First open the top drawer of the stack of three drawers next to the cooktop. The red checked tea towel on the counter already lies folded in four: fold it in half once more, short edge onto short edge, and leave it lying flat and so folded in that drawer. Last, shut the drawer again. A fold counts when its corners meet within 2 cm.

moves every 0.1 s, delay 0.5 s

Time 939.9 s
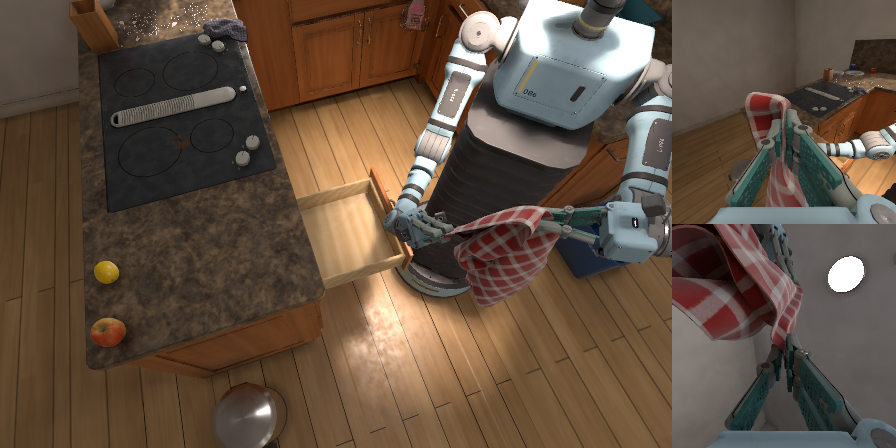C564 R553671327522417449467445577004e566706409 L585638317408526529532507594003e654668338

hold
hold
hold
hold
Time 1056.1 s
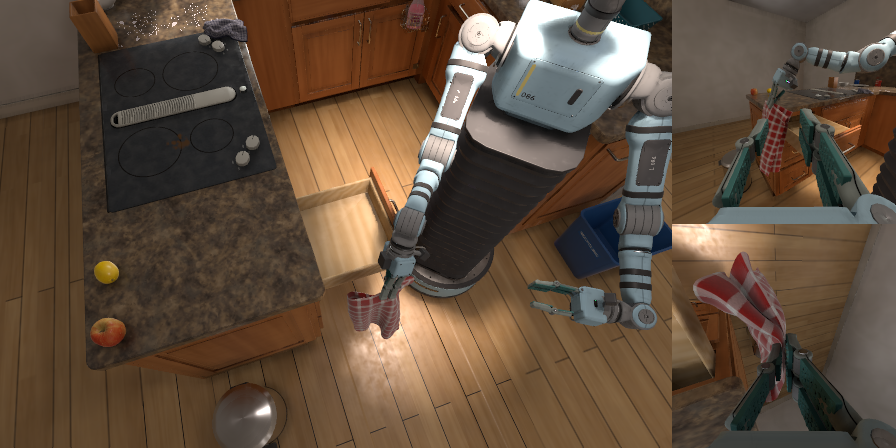C564 R533744317485587452528457414003e566701399 L626728309403500523523500597039e688707353

hold
hold
hold
hold
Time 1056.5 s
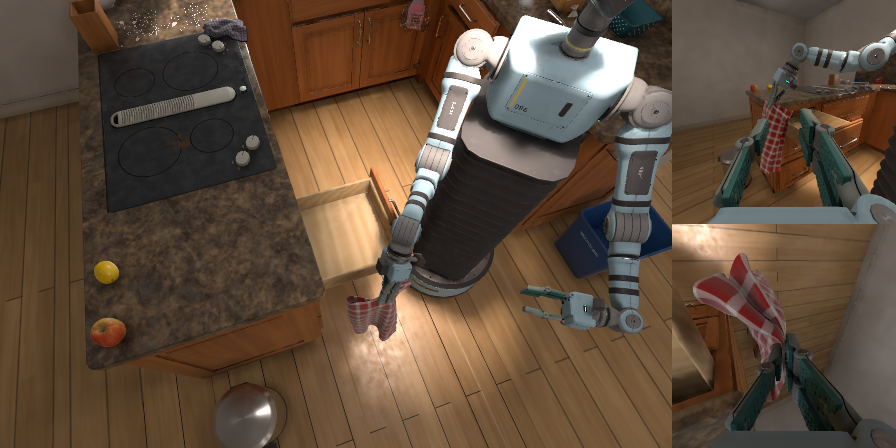C564 R533754317485587452528457414003e566710399 L626738309403500523523500597039e687716352

hold
R499501501501501501500
R497505507504501501500
R496509513508500501500 L500500500
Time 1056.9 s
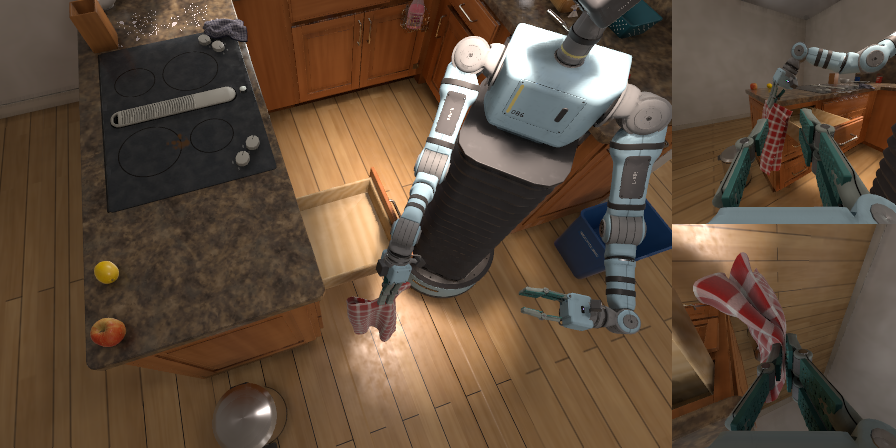C564 R533756317485587452528457414003e566714399 L626740309403500523523500597039e689720353

R495513518510500502500
R494513519510500502500
R493513519511500502500
R493511519511500502500
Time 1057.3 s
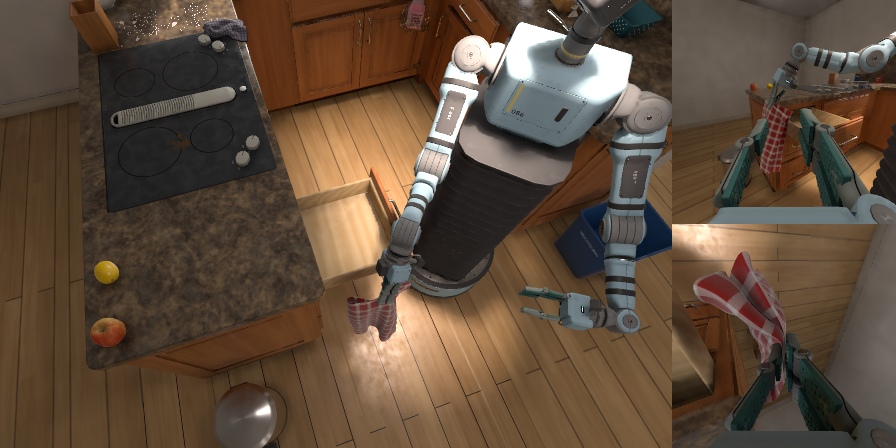C564 R533756317485587453528458414003e566714399 L626740309403500523523500597039e688720353

R495508518510500502500
R496507517509500502500
R495506516508500502500
R495505516506500502500
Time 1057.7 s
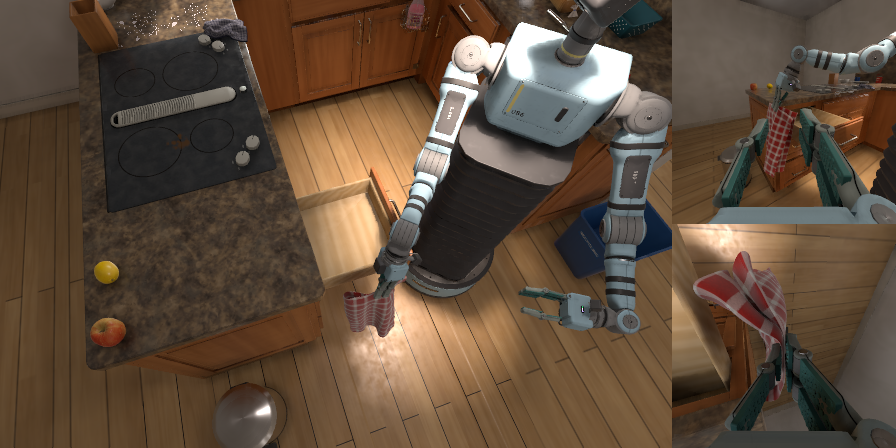C564 R531761324483591464529469409003e566714399 L626740309403500523523500597039e688720353

R495504517506500502500
R495504516506500502500
R494503517507500502500
R493503517506501502500
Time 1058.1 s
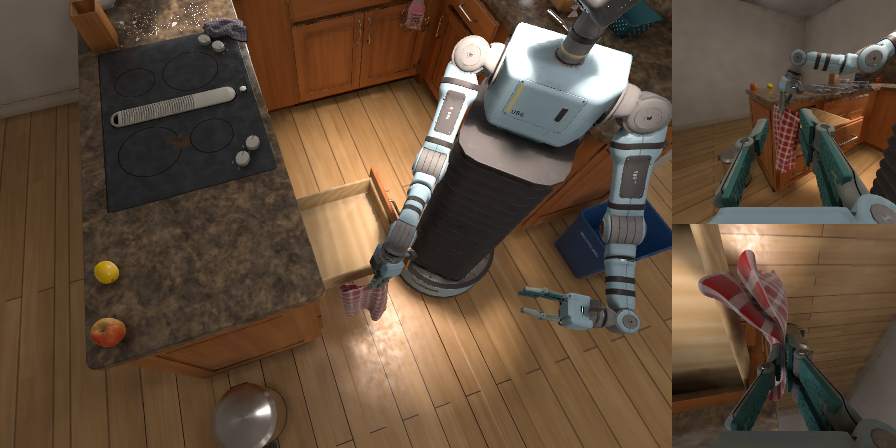C564 R528765332480595477530484406003e565714399 L626740309403500523523500597039e688720353

R494503517504501501500
R495503516
R495503515499500500500
R495503515
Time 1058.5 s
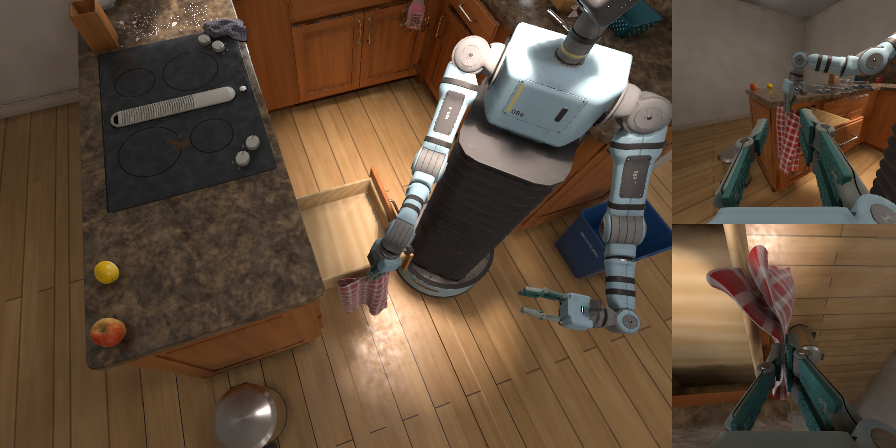C564 R526767338477596485531493405003e565716401 L626740309403500523523500597039e688720353

R495503515498500499500
R495503515
R495502515498500499500
R496502515498500499500
